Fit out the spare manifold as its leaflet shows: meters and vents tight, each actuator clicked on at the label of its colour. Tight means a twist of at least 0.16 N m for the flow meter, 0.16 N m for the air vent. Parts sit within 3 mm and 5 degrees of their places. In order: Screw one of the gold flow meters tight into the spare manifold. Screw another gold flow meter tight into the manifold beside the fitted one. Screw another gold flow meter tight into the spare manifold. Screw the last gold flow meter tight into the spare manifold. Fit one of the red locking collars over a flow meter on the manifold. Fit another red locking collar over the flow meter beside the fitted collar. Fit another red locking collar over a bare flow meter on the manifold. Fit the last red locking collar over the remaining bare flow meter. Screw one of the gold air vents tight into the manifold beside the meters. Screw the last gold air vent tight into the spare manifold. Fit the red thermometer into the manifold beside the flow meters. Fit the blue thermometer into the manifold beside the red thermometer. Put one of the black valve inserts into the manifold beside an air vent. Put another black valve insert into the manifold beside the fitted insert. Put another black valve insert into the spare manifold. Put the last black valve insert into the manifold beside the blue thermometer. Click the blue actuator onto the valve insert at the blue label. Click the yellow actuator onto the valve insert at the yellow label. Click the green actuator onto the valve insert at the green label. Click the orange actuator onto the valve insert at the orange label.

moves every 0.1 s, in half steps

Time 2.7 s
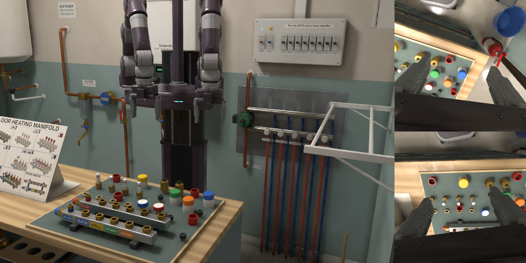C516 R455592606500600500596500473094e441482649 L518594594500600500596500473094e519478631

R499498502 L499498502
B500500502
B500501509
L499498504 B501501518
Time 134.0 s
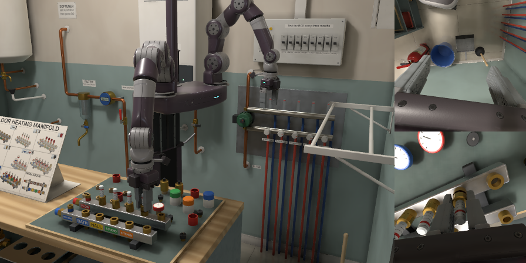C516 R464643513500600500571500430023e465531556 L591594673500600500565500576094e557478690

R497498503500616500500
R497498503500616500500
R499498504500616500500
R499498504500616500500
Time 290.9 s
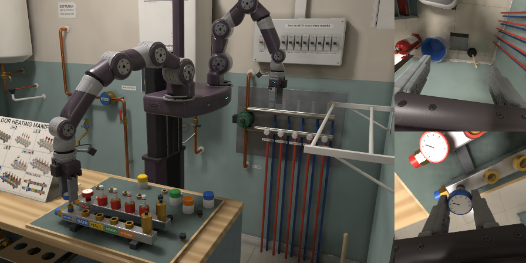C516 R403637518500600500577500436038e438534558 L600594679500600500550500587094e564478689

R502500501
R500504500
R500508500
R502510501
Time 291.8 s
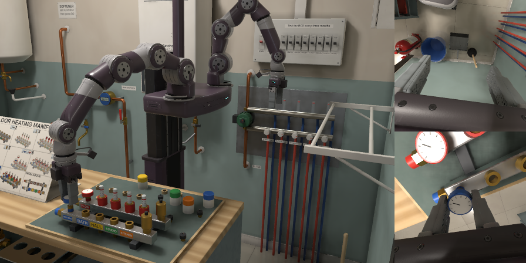C516 R403640518500600500577500436038e438537558 L600594679500600500550500587094e564478689

R502504501
R502508501
R501514503
R501516503
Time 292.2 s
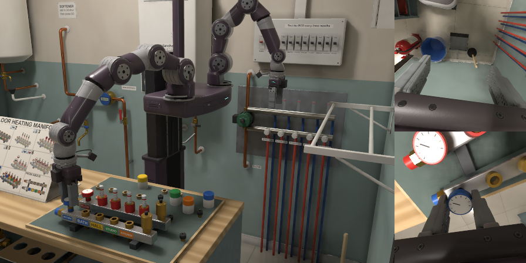C516 R403642518500600500577500436038e438539558 L600594679500600500550500587094e564478689

R501512503
R502506501
hold
hold
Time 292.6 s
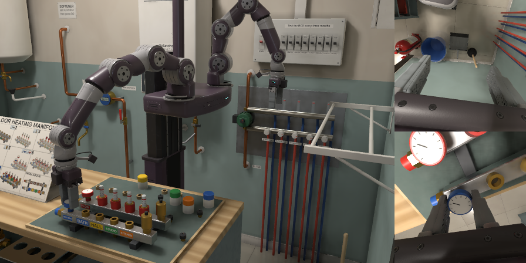C516 R403644518500600500577500436038e438540557 L600594679500600500550500587094e564478689

hold
hold
R501500503500500500515
hold
hold
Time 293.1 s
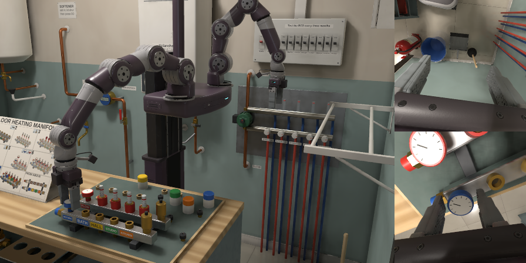C516 R403644518500600500577500436053e438540557 L600594679500600500550500587094e564478689

hold
R500492500
R500482500
R504466500500498500500
R513452499500496500500
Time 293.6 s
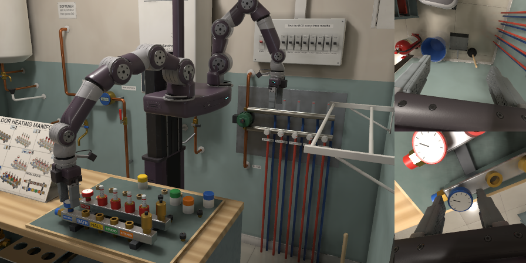C516 R403641518500600500577500436053e438538558 L600594679500600500550500587094e564478689

R534442494500492500497
R561442484500484500507
R589448478501476498500
R607460476501472498500
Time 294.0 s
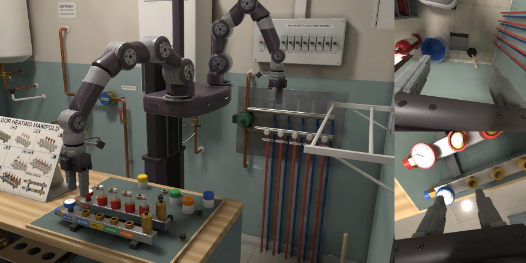C516 R414630515499600500583500445050e445525556 L600594679500600500550500587094e564478689

R618472476501470498495
R625482474501466498500
R626488472501466498497
R624494471501466498500
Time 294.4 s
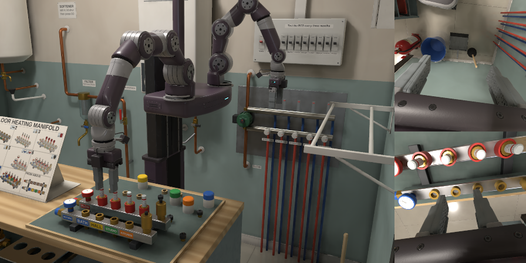C516 R439625509499600500594500465043e459517553 L600594679500600500550500587094e564478689

R621498473501466498497
R622504475501466498500
R622512475500466500500
R620522474498468499500
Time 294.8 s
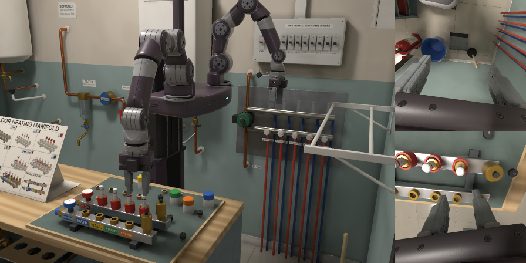C516 R464627503499600500599501489040e474517548 L600594679500600500550500587094e564478689

R619530474499468497500
R616538475501468498500
R603546474501472498500
R584552480499478497500
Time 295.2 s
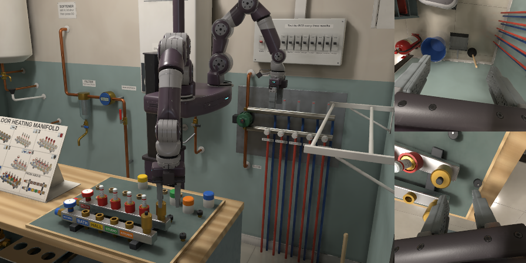C516 R487634498499600501599501511040e488525543 L600594678500600500550500587094e564478689

R558556487499484497500
R529558496
R511552500498498499500
R504540501
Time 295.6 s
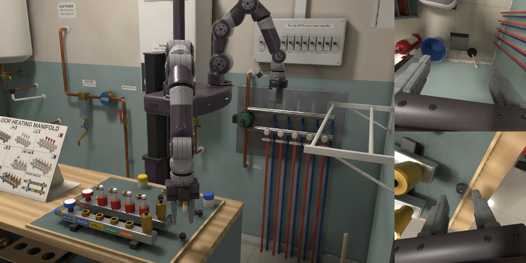C516 R495646496500600501598500518040e492536541 L600594678500600500550500587094e564478689

R501526503
R500516504498500499500
R501506503
hold
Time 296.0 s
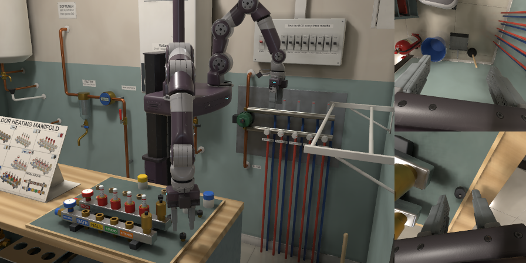C516 R496651496500600500598500518040e493540540 L600594678500600500550500587094e564478689

R499498502
hold
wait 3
R497496503
hold
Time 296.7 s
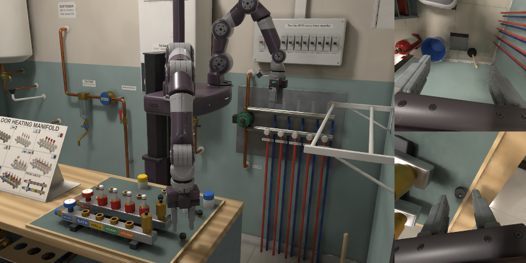C516 R495651496500600500598500518040e493540540 L600594678500600500550500587094e564478689

hold
hold
R501508503
R501520503
R499528504
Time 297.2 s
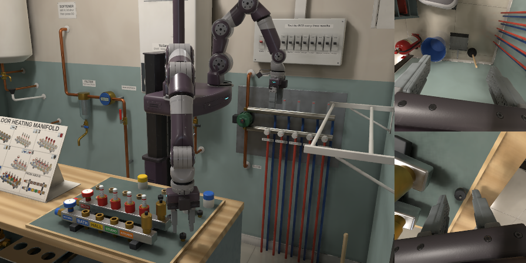C516 R496653496500600500598500518040e493542540 L600594678500600500550500587094e564478689

R499530502
R499524502
R499514502500500500460
R499504502
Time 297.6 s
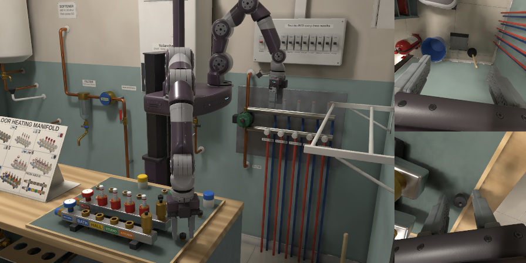C516 R495658496500600501598500518031e493547540 L600594678500600500550500587094e564478689

hold
R499498504498500499500
R499496504
R499486504
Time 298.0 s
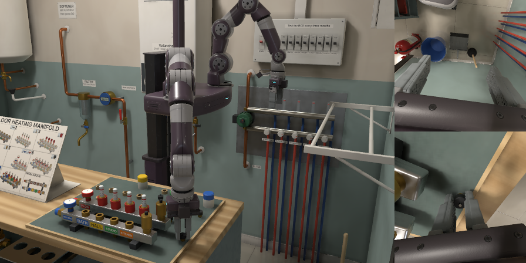C516 R495658496500600500598500518019e493547540 L600594678500600500550500587094e564478689

R499472502
R497450501
R493430502500502500500
R473418503500508500500
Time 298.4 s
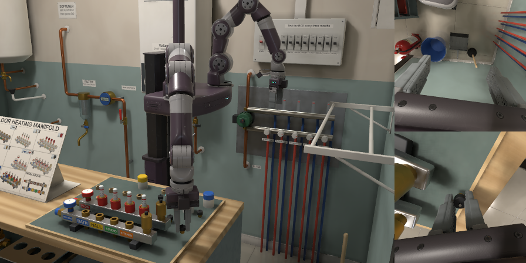C516 R495650495500600499599500517019e492538540 L600594678500600500550500587094e564478689

R447414504502516501500
R416418501502526501500
R396426500502532501500
R385446500502536501500
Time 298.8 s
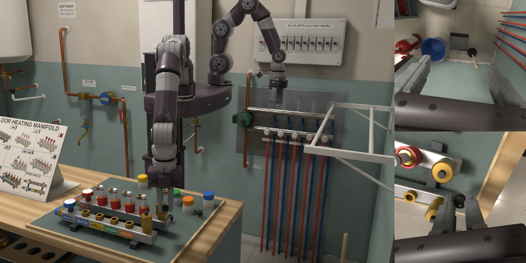C516 R480633495500600499600500501019e483525543 L600594679500600500550500587094e564478689

R385466500502536501500
R399492501500532500500
R419514500499526502500
R449534500499516502500
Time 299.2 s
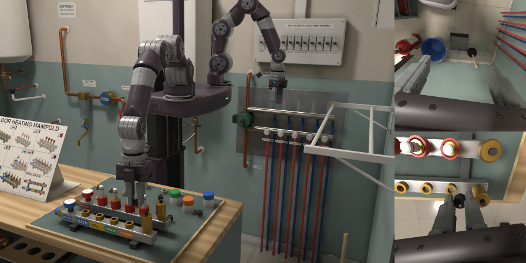C516 R459631495500600500598500478019e471526544 L600594679500600500550500587094e564478689

R474546501499508502500
R489546502
R496534500
R499518502
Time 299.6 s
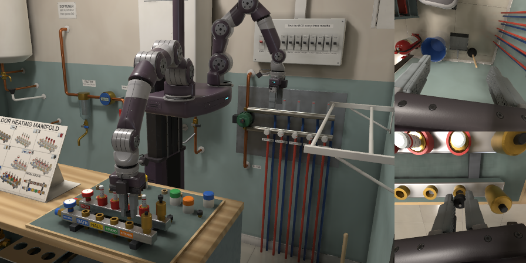C516 R456640495500600500597500475019e469534543 L600594678500600500550500587094e564478689

R499508504
hold
hold
R499498502
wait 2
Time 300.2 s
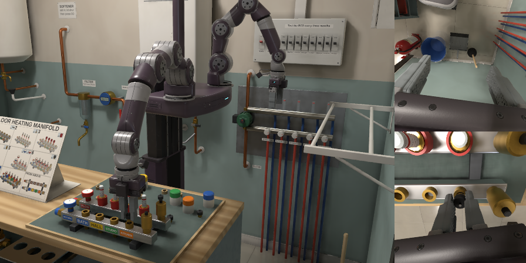C516 R455641495500600500597500475019e468535542 L600594678500600500550500587094e564478689

hold
R499502502
R499508502
R499514502
R499514502
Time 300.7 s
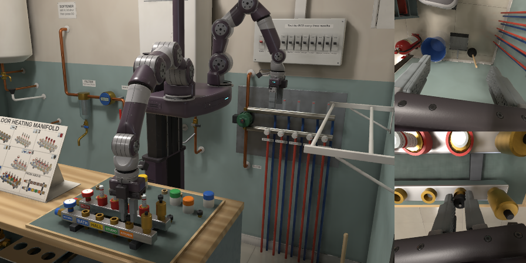C516 R455643495500600500597500475019e468536542 L600594679500600500550500587094e564478689

R499512502
R499506502
hold
hold
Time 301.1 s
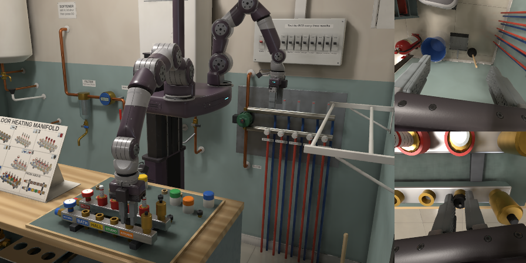C516 R455645494500600500597500475019e468538542 L600594678500600500550500587094e564478689

R500498504500500500514
hold
hold
hold
R499496502
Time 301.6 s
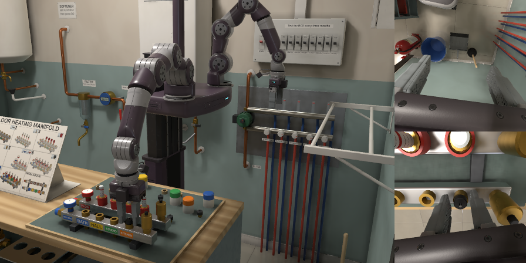C516 R455645495500600500597500475033e468538542 L600594678500600500550500587094e564478689

R500486500
R502472501
R502450505
R506436513500502500505
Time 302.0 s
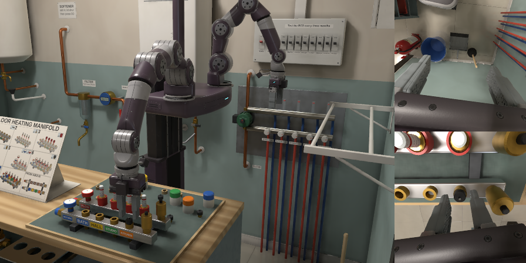C516 R456638495500600500597500475033e468533543 L600594678500600500550500587094e564478689

R523432530500506500500
R544440548500508500500
R567456572501512498500
R581476586503516499500
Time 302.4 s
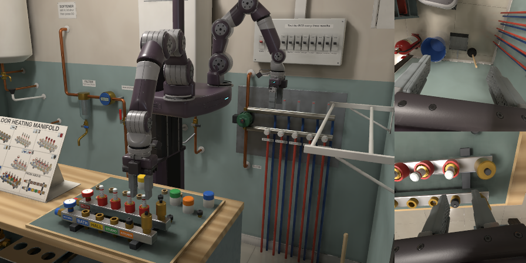C516 R466628506500600499595500468038e473518548 L600594679500600500550500587094e564478689

R585502592503518499500
R580526588503518499505
R565548571503514499500
R547562552501510498500
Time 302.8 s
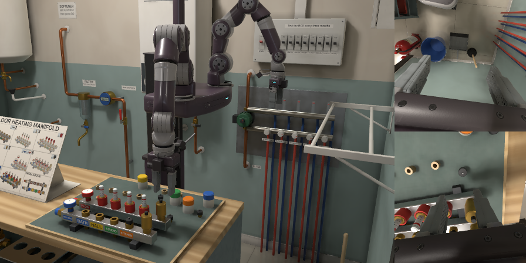C516 R481634521499600500590501457043e483513552 L600594679500600500550500587094e564478689

R525572531501504498497
R510572514
R502558507
R500538504
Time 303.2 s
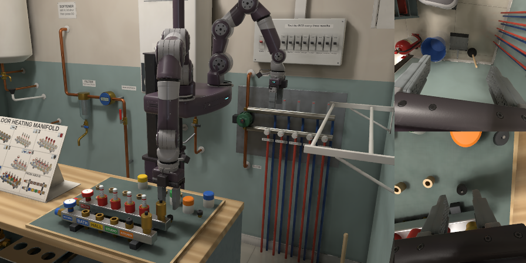C516 R483648524500600501590500456040e484524548 L600594678500600500550500587094e564478689

R501522503
R502512501
hold
hold
hold
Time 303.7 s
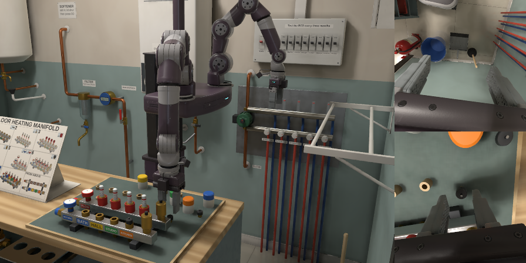C516 R483651524500600500590500456040e484527547 L600594679500600500550500587094e564478689

R499508502
R499518502
R502528501
R502530501
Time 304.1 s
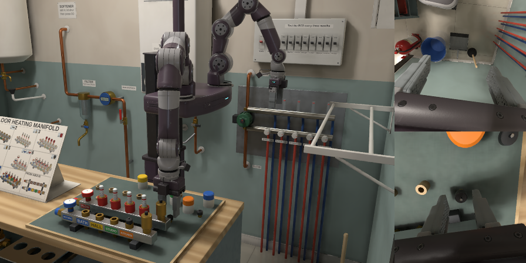C516 R484655524500600500590500456040e484531546 L600594679500600500550500587094e564478689

R501524503
R499514502500500500460
R500506500
hold
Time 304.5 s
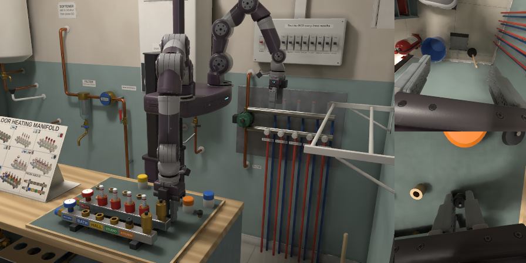C516 R484658523500600501590500456019e485535545 L600594678500600500550500587094e564478689

hold
R500496504
R500488504
R501474503
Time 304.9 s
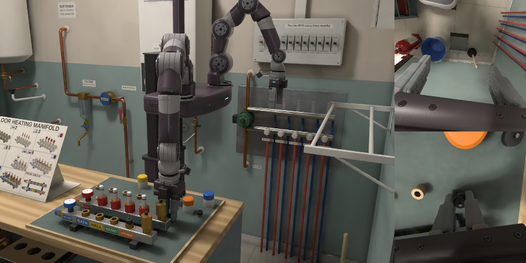C516 R484657524500600500590500456019e485534546 L600594678500600500550500587094e564478689

R502450501
R499428502
R497412501
R492406499500500500500
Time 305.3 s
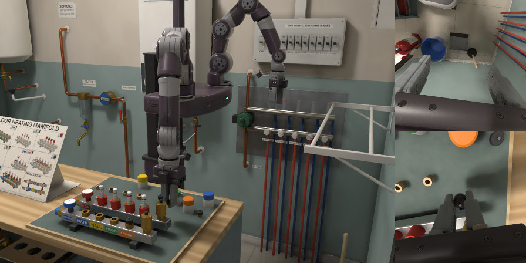C516 R484642523500600500590500457019e485522549 L600594678500600500550500587094e564478689

R474412488
R454424474502498501500
R429438461502496501500
R407452451500494500500
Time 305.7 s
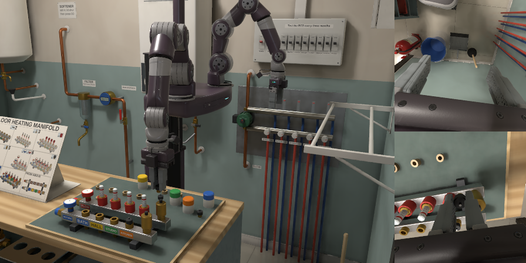C516 R473627517500600500591500458019e480511553 L600594679500600500550500587094e564478689

R393472443500494500500
R388492439499494502500
R393516443499494502500
R404534449499494502500
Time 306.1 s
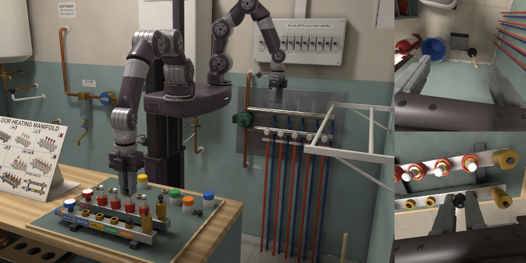C516 R451628505501600501593499462019e467517550 L600594679500600500550500587094e564478689

R427550462
R453556476
R478548492497498503500
R492534499
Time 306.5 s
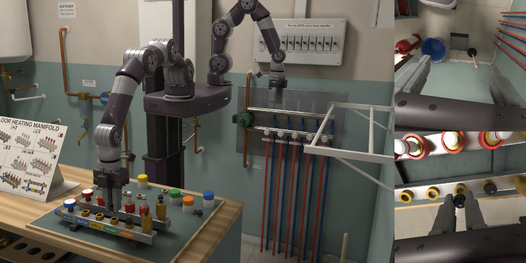C516 R442638500500600500593500464019e461530546 L600594678500600500550500587094e564478689

R497522501
R499512502
R500504500
hold
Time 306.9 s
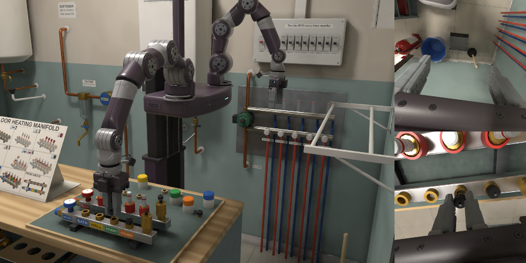C516 R442641500500600500593500464019e460533545 L600594679500600500550500587094e564478689

hold
hold
R501504503
R501510503
R500514504
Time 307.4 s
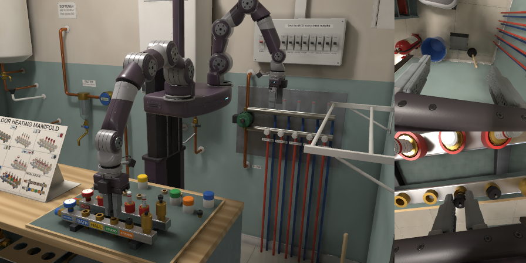C516 R442642500500600500593500464019e460535545 L600594679500600500550500587094e564478689

R501514503
R500512504
R501508503
hold
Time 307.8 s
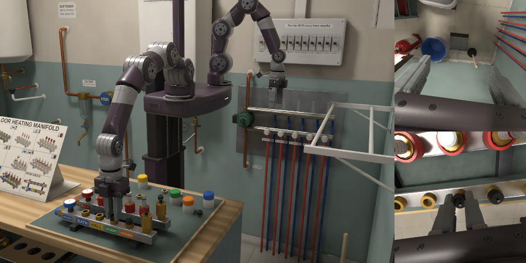C516 R443645500500600500593500464019e460537545 L600594678500600500550500587094e564478689

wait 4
R501500503
hold
hold
R501500503500500500515
R501500503500500500514
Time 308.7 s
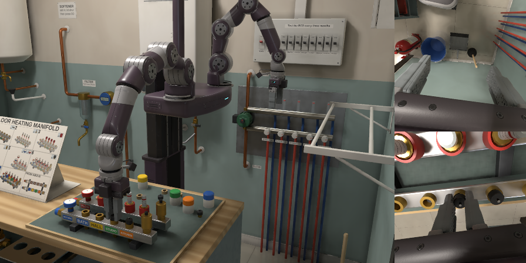C516 R443645500500600500593500464022e460537545 L600594679500600500550500587094e564478689

hold
R500498500
R500492500
R502482501
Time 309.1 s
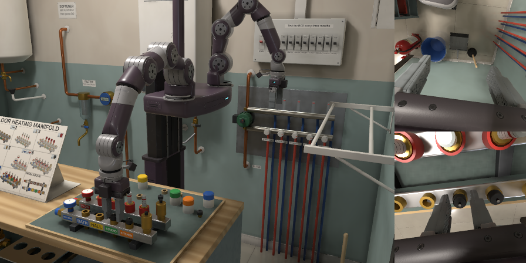C516 R443645500500600500593500464033e460537545 L600594678500600500550500587094e564478689

R504466501
R506448502
R516438508500496500504
R537438520501490498500
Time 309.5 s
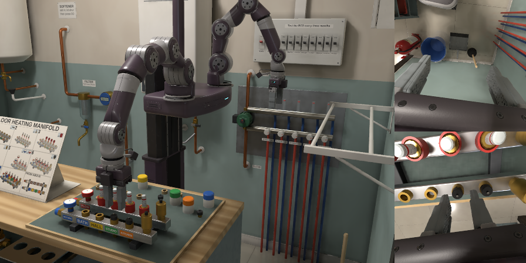C516 R445634501499600499594500466037e462528546 L600594679500600500550500587094e564478689

R563450532501482498503
R588464545502476501500
R606478554502472501500
R614492555503470499500
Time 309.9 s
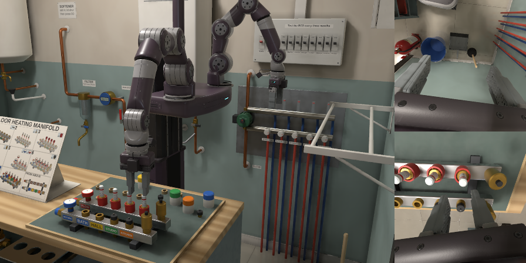C516 R464628510499600499598501482036e472515550 L600594679500600500550500587094e564478689

R614504555501468498503
R615514558501468498500
R612522561501468498500
R606532559503470499500
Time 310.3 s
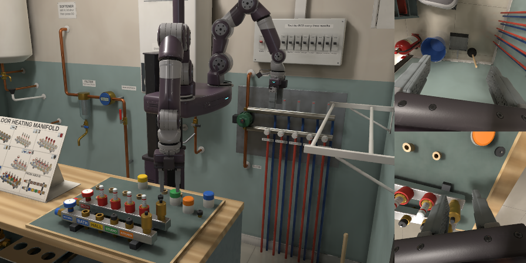C516 R487632521499600499600501505039e486511552 L600594678500600500550500587094e564478689

R603542555501472498500
R600552552501472498500
R585560547501476498500e563546504 Le502500501
R560562533501484498500
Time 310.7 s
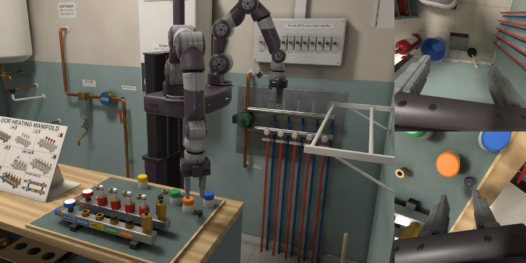C516 R506643531499600500597501523039e500518553 L601594679500600500550500587094e564478689

R534554519501490498500
R514542509
R503526503
R501514503
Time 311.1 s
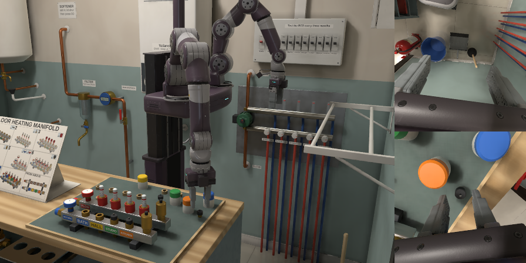C516 R509651532500600501597500525039e504526551 L600594678500600500550500587094e564478689

hold
R499500502498500499500
hold
hold
R499498502
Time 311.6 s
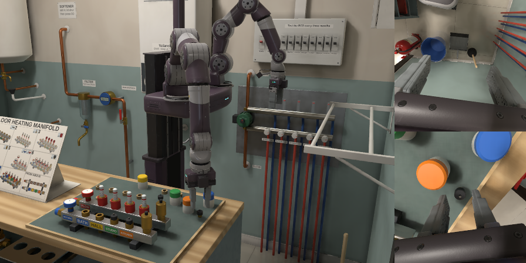C516 R509651532500600500597500525039e504527551 L600594679500600500550500587094e564478689

R499504502
R499512502
R497520501
R497526501
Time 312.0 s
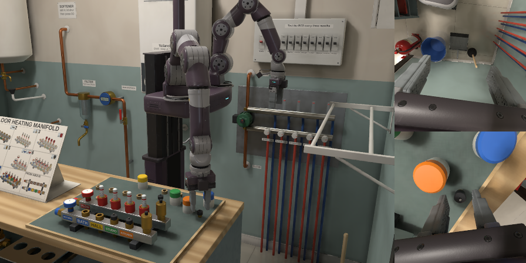C516 R509655532500600500597500525039e504529551 L600594679500600500550500587094e564478689

R497524501
R499518502
R499510502500500500461
hold
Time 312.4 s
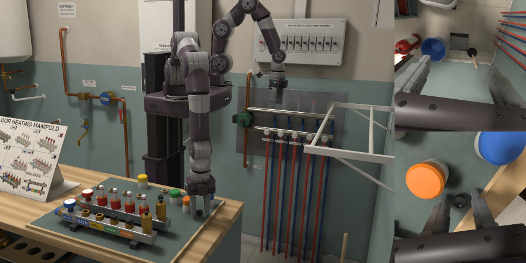C516 R509658532500600500597500525022e504534550 L600594678500600500550500587094e564478689

hold
hold
R499492502
R499480502
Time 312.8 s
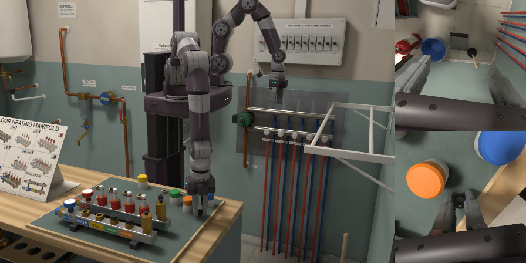C516 R509658532500600500597500525019e504533550 L600594678500600500550500587094e564478689

R499460502
R499438502
R496424500
R489420500500502500500
